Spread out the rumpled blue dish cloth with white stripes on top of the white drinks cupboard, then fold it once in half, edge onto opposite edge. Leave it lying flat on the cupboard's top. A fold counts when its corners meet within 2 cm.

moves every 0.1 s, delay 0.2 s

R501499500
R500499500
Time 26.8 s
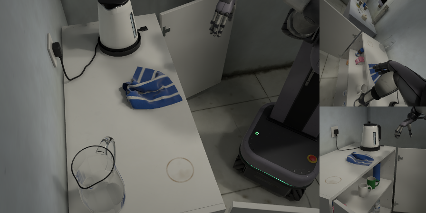C552 R552671473500600500448500415081t513490603i518589604m503590605r489590602e609629438

R497500500501500502500
R491502500503500504500
R483504501505500506500e499500500
R473505501508501509500e498500501
R465506501509501512500e498499501
R456506500511501515500e496501500
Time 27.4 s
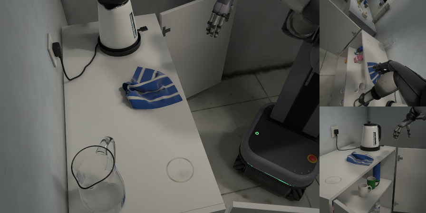C552 R548671473496600503448501415081t513490603i518589604m503590605r489590602e608630438

R449506498512502518500e495501500
R443505496513503521500e495502500
R438504494514504523500e495502500
R435502491514505525500e494502500
R434499487513507526500e494502500
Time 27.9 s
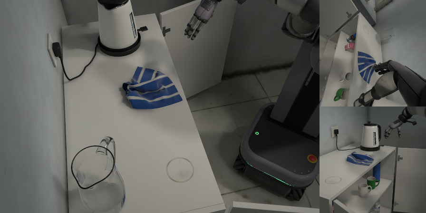C552 R528674473474595519446502416081t513490603i518589604m503590605r489590602e606630438

R435497484512509527500e494503500
R438496481510512526500e494503500
R444496479508514525500e494503500
R451497478506517524500e493503500
R460499477505520521500e494503500
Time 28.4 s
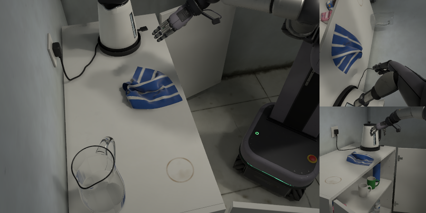C552 R501673468447576538437495423081t513490603i518589604m503590605r490590602e603631439

R471502478503522518500e494503500
R481505479501524514500e494503500
R492510481498527510500e494504499
R500514485492530507500e493504500
R509518491482536504500e491504501
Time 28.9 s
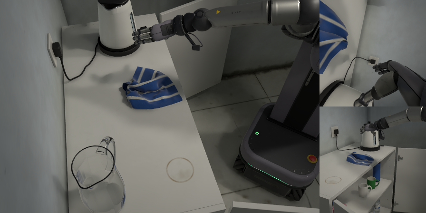C552 R486674459444559558420480443081t513490603i518589604m503590605r490590602e601631439

R514522499470542504500e488502505
R517525504460546504500e485501508
R519526505455548504500e484500510
R519526503455546503500e485500510
R519524498459543501500e486500510
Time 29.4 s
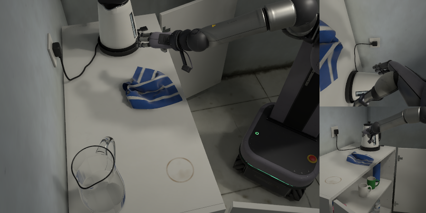C552 R490683457473578557406465503081t513490603i518589604m503590605r489590602e596633440

R518522494464538500500e487500509
R517519491469533498500e489500508
R515515491475527498500
R512511491480521497500
R509507493486515498500
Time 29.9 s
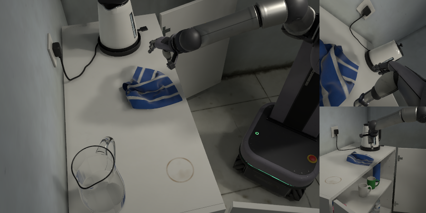C552 R498693455495598517427484567081t513490603i518589604m503590605r489590602e591633444

R506504495491509498500
hold
hold
R501499500500501500500
hold
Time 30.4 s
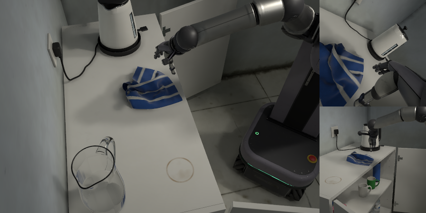C552 R501696452499600501440499580081t513490603i518589604m503590605r489590602e589632446

hold
R500508500t500501501i500499501m500498500r500498500
R500518499t500510501i500490501m500490500r500490500
R499532498t500511501i500488501m500488500r500488500
R498539497t500507501i500494500m500495500r500495500
R498538497t500504500i500497500m500495500r500496500
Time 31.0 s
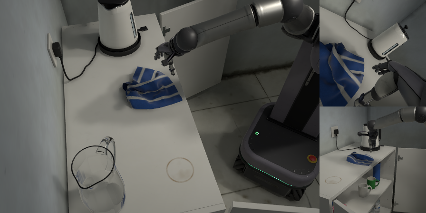C552 R501698452499600501440498580080t513493604i518586605m503586605r490586602e588633445

R499531498t500508500i500498500m500498500
R500519499t500502500i500498500m500497500
Rt500508500i500495500m500497500
Rt500498500i500501500m500499500
R501500500i500501500
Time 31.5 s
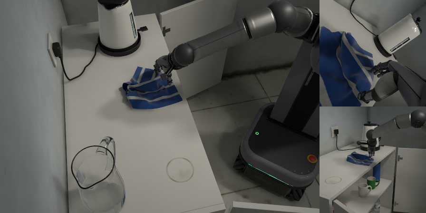C552 R500712451499600502440498580060t513504605i518576606m503577605r490578602e585640442

Rm500501500
hold
Rt500499500
hold
R502498500
hold
hold
R501498500
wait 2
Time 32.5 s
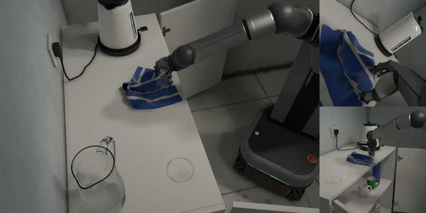C552 R500713451499600501440498580061t513502605i518576606m503577605r490577602e585640442

R501500500
R501502500
R501505500
R501506500
R501507500
R501507500
R501499500
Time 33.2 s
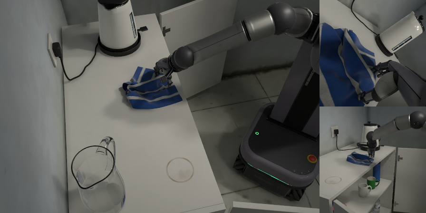C552 R500714451499600501440498580061t513502605i518576606m503577605r490577602e584641441

hold
R501499500
hold
hold
hold
R501501500500496501500t500497500i500503500m500502500r500502500
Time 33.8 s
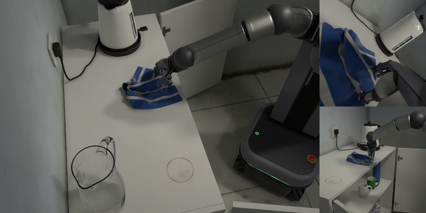C552 R500714451499600501440499580062t513502605i518576606m503577605r490577602e584641441

R501502500500492501500t500490500i500508500m500508500r500508500
R502502499500483501500t500489499
R502502499501475500500t500491499m500507500
R502502499501469500500
R502502500501466500500m500504500
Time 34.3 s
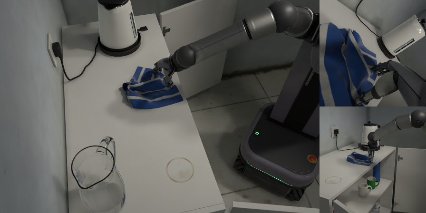C552 R500714451498600501432498573077t513494605i518584606m503582605r490585602e585639442

R502502500500465500500m500504500
R502502499500464500500
R502502499500464500500t499499500m500503500
R502502499500465500500t499500500
R502502499500465500500
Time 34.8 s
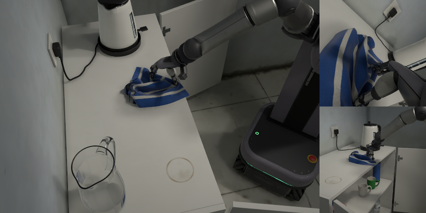C552 R500715451498600501406498534080t513491604i518584606m503584605r490585602e586631450

R503502498500465500500t499501500m500502500r500497500
R504502498500464500500t499507502i500496501m500498500r500494500
R505502497500464500500t500514503i500492501m500495500r500494500
R505502497500464500500t500512502i500493501
R505503497500465500500t499508501i500497500m500498500r500498500
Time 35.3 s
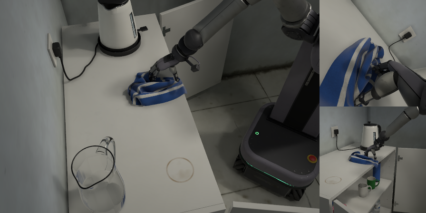C552 R501714450498600500401498486077t513494605i518582606m503584605r490581602e581625468

R505503497500467500500t499503500r500498500
R505504497500470500500t498500500i500502499r500498500e485523558
R506504496500471500500t498498499r500498500e489519537
R506504496500471500500t498497499e493513519
R506503496499470501500i500501500e494510510
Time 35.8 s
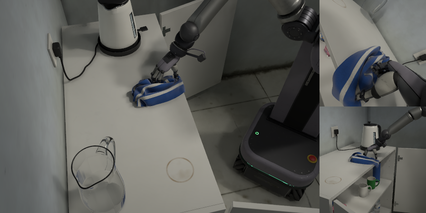C552 R503714449499600500417499444067t515500606i517578606m503581605r490577602e574629496

R507503496499469501500m501499500r500499500e493511509
R508503495499467500500e491514510
R509503495499465500500r500499500e489516510
R510503495499465500500e489517508
R512503494499465500500t499500500e489515503
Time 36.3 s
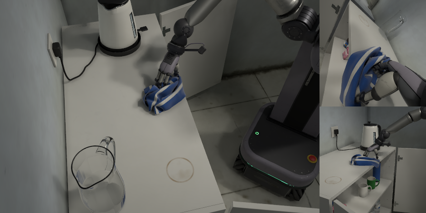C552 R506714447499600500448499415070t514497605i517580606m503581605r490576602e571633502

R514503493500465500500e490513497
R515503493500464500500t499500500e490511491
R515503493500465500500e490511490
R513503494500470499500e490511491
R510503495500477499500
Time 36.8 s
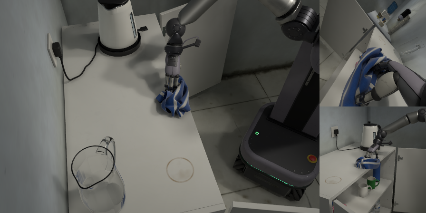C552 R511714445499600499494499400072t513496604i517580606m503580605r490575602e568638502

R507502497500486499500
hold
hold
hold
hold
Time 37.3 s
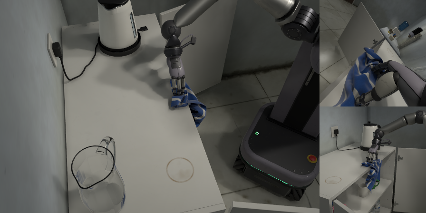C552 R514714443500600498519499402072t512495604i517580606m503580605r490575602e565641499

hold
hold
hold
hold
hold
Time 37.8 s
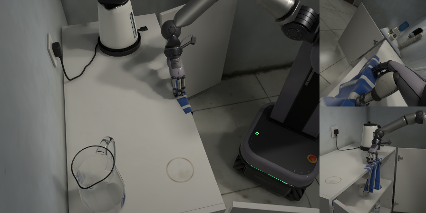C552 R514714443500600498520498402072t512495604i517580606m503580605r490575602e565641499

hold
hold
hold
hold
hold
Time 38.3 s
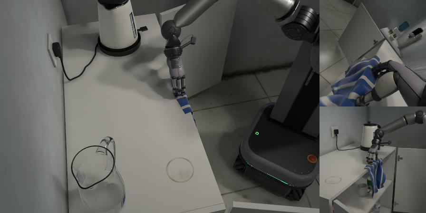C552 R514714443500600498519498402072t512495604i517580606m503580605r490575602e565641499

hold
hold
hold
hold
hold
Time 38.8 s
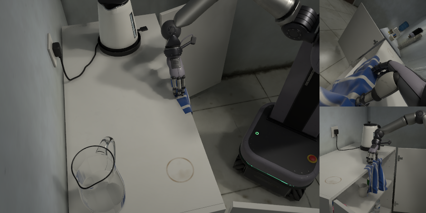C552 R514714443500600498519498402072t512495604i517580606m503580605r490575602e565641499

hold
hold
hold
hold
hold
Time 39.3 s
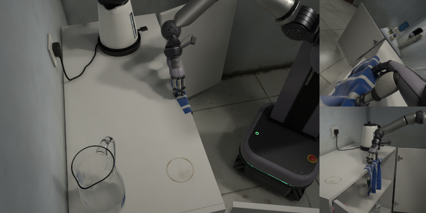C552 R514714443500600498519498402072t512495604i517580606m503580605r490575602e565641499

hold
hold
hold
hold
hold
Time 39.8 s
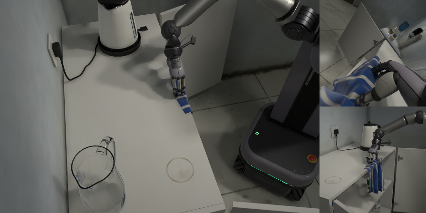C552 R514714443500600498519498402072t512495604i517580606m503580605r490575602e565641499

hold
hold
hold
hold
hold
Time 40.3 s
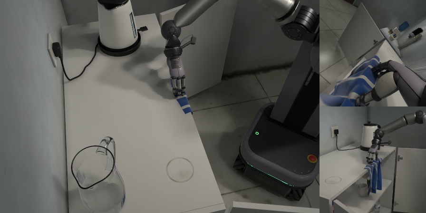C552 R514714443500600498519498402072t512495604i517580606m503580605r490575602e565641499

hold
hold
hold
hold
hold
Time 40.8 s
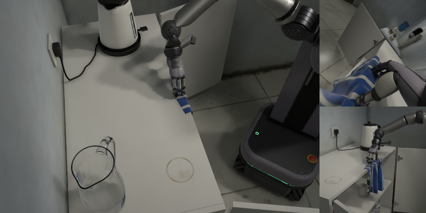C552 R514714443500600498519498402072t512495604i517580606m503580605r490575602e565641499

hold
hold
R494503498
R484504496t501500500i500502499m500502500r500503500
R467504492500500501500t500497500i500506500m500506501r500509501
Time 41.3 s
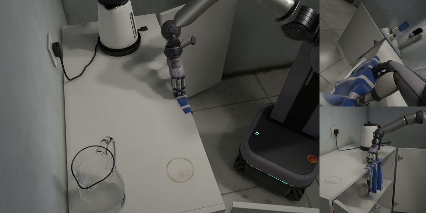C552 R514714443500600498520498402072t512495604i517580606m503580605r490575602e565641499

R452505490500500503500t499495499i500507499m500509500r500513500
R442506488498500509500t499496499i500506499
R440506488497501515500t499497499i500503499m499505500r500506499
R445505489496501523500i500504499
R450505490494501528500m499504500
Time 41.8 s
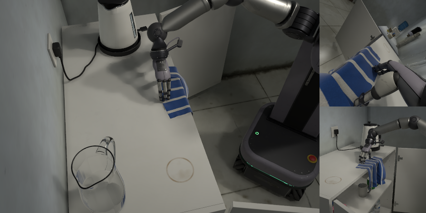C552 R498715439495600497520498402081t513491604i518587605m504588605r490588602e559650491

R454505491493501531500t499498499i500502499m499502500
R456506492493501532500m500499500
R456506492493502533500i500503499
R458507492493502532500
R464506494495502527500i501504499m500499500
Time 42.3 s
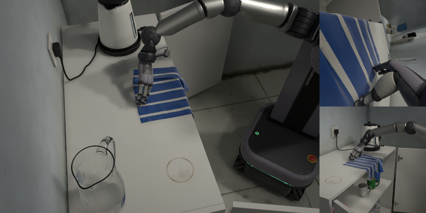C552 R478715434458590488520496402081t512489603i517588605m503591605r490590602e556658487

R472504496496501521500t502500500
R483499498498501513500
R492494499499500506500t504500500i502501500
R505488501501500495500t504500500
R516485503503500485500t503501500i502500500
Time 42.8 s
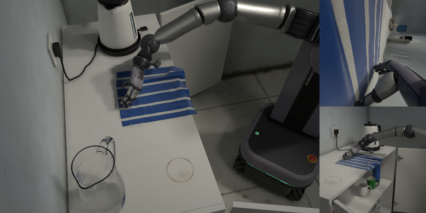C552 R465715432433572483520496402081t511489602i517590604m503590605r490590602e554664488

R525489505504500480500t500501501i500499501
R527498506505500481500
R520508505503500486500
R512513503i499500500
R505511501
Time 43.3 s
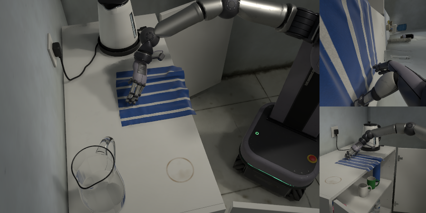C552 R472713433448584487519497402081t513489603i518589604m503590605r490590602e555660487

R501506500500500500500
R496504499500500504500
R489504498499500508500i501500500
R482505496497500513500
R478505496496500516500t503501500i502499500
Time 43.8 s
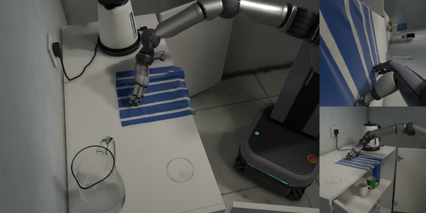C552 R474715433450585487519497402081t511489603i517590604m503590605r490590602e555660487

R480505496497500517500
R483504498497501515500t504501501
R489501499498501510500i502501500
R494496500t504502501
R497486500500500503500t504502501i502502499
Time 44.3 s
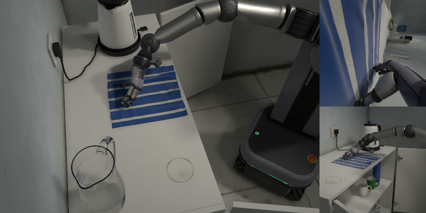C552 R466715432434573483520495402081t511488603i517588605m503590605r490590602e554664488

R499478500t504502501
R501478499t501501500
Rt498500500i499502499
R501494500
Rt498499500
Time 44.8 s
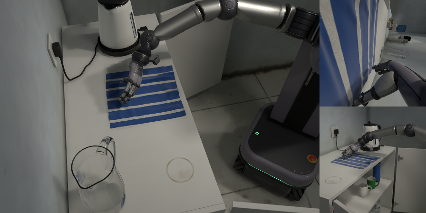C552 R465709431431571483520496402081t515491604i519586605m503590605r490590602e555662489

hold
hold
R511488496501500498500t500508501i500493500m500491500r500491500
R522480492501500494500t500516501i500490500m500488500r500488500
R537477486503500486500i500490500m500488500r500488500
R549483483504500479500t500511500i500491499m500488500r500488500e514461494
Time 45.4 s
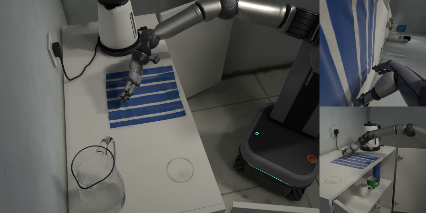C552 R465708431432571483520496402081t513492604i518585606m503588605r490588602e555661489

R559491480506500473500t500512500i500489500m500488500r500488500
R565495478506500469500t500506500i500489500m500488500r500488500
R569497477507500468500t500505500i500495500m500495500r500495500
R569498476507499467500t500503500i500496500m500495500r500496500
R565503477507499469500t500503500
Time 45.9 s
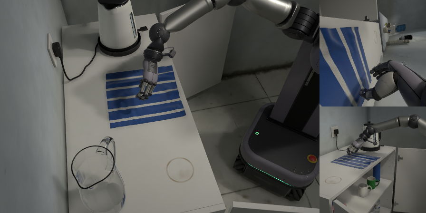C552 R485703425454588488519496402043t513512605i518566606m503568605r490567602e561646487

R557509479506499472500t499500500i500499500m500499500
R544518484504500478500t500507499i500495499m500498499
R531523488503500485500t500502500i500499500m500499500
R518519494502500491500t500505500i500497500m500498500
R509511497t500499500i500502500m500500501
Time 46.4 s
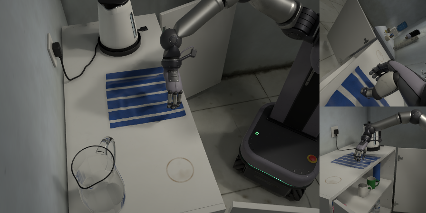C552 R511706417493600497518498402035t513515604i517562605m503563605r490564602e565640481

Ri500502500
Rt500498500m500501500
hold
hold
R501503500
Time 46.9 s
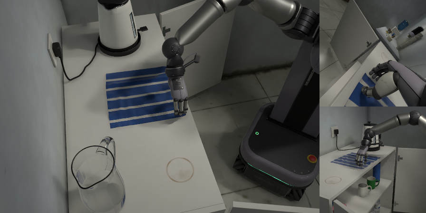C552 R515711415501600499518498402033t513517604i518562605m503563605r490563602e564641479

R502510501499499500500
R503516501
R502516502499499500500
R502513501
R502511501
R501508501
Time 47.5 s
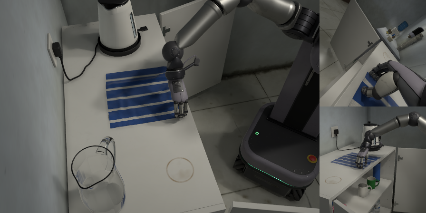C552 R516714415501600497519497402033t512517604i518562605m503563605r490563602e563643480

R500506501
R500505501t502499501
hold
hold
Rt501503500i500496500m500496500r500496500
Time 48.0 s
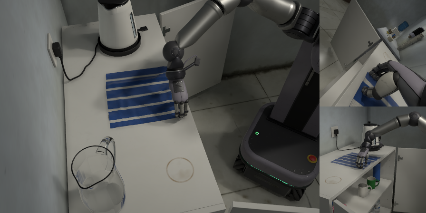C552 R516714415500600498519498402033t512517604i517563605m503563605r490563602e563643480

Rt501504500i500495500m500495500r500495500
Ri500495500m500495500r500495500
Rt501504500i500495500m500495500r500495500
Ri500495500m500495500r500495500
Rt501504500i500495500m500495500r500495500
Rt501499500i500495500m500495500r500495500
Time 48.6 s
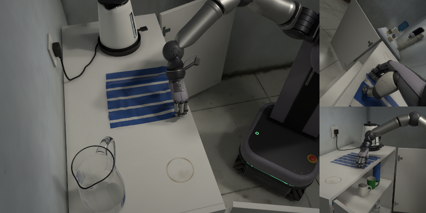C552 R516714416500600498519498402026t512518604i517557605m503557605r490558602e563643480

Rt501499500i500495500m500495500r500495500
Ri500495500m500495500r500495500
Ri500495500m500495500r500495500
Ri500495500m500495500r500495500
Ri500494500m500495500r500495500
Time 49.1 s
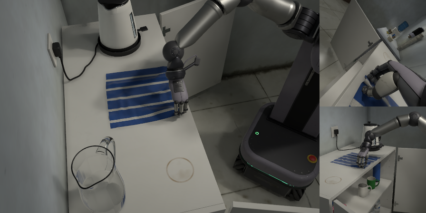C552 R516714415500600497519497402019t512518604i517549605m503549605r490550602e563643480

Ri500494499m500495500r500494500
Ri500494498m500495500r500494500
Rm500495500r500495500
Rt501506500i500499500m500500499
R501505500t501513498i500497499m500499499
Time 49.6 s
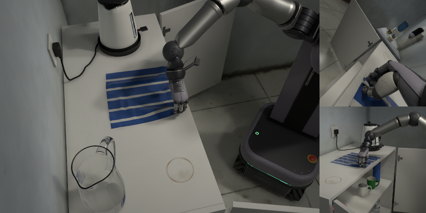C552 R516714415500600497519497402010t512518604i517540605m503541605r490542603e563643480

Rt502520496i499492497m501497498
Rt502519495i499491496
Rm500496499
Rt502515495i498491496m500494498
hold
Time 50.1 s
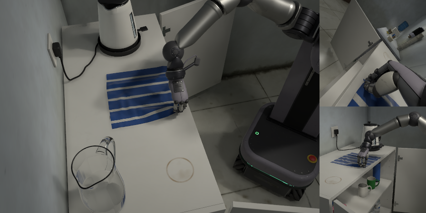C552 R516714416500600498519498402000t512526603i518538604m504539604r490539603e563643480

Rt502516495i497492496
hold
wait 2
R500488504
R499475508
R498463515
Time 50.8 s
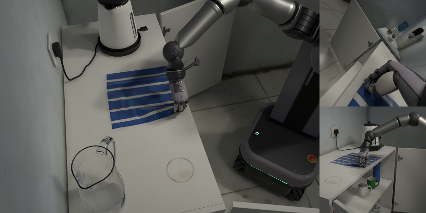C552 R516714415500600497519497402000t512526603i517538604m504538605r490539603e563643480

R498458522499500500500
R498461529498500500500
R497465534497500500500
R496472538497500499500
R495478542497500499500
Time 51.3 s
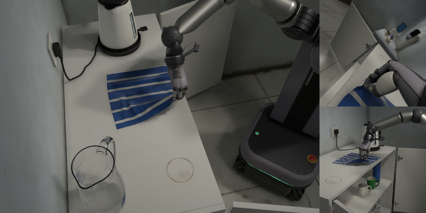C552 R515702422501600496519496402000t512527603i517538604m503538605r490539603e565638486

R494486544497500499500
R494493546497499499500
R495501546497499499500e504502523
R495508545497500499500e504501516
R495515542497500500500e503500509
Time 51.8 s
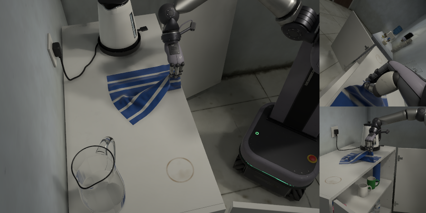C552 R512694438502600492519491402000t512527604i517538604m503538605r490539603e568637498

R495521539497500500500e500503506
R496528535497500500500e496506502
R497533530497500499500e493509499
R498537524497500499500e490512495
R498537517497500499500e489513493
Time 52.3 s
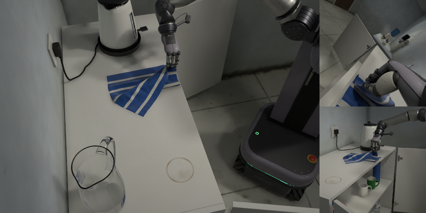C552 R509700455503599487519487403000t512527604i517538604m504538605r490539603e568637503

R499527511498500500500e491510493
R500515505
hold
hold
hold
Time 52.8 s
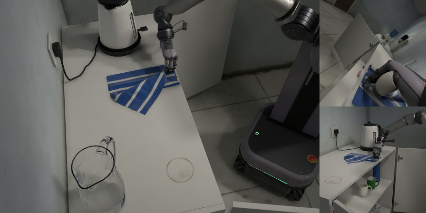C552 R508713462504598483519483403000t512527604i517538604m504538605r490539603e565641501

hold
hold
hold
R500499499
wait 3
R501499499
R501498499502501501500t502510498i500498499m500502500r499506501e501496494
R501496499504501501500t501498500i501515503m500510500r499513501e502493489
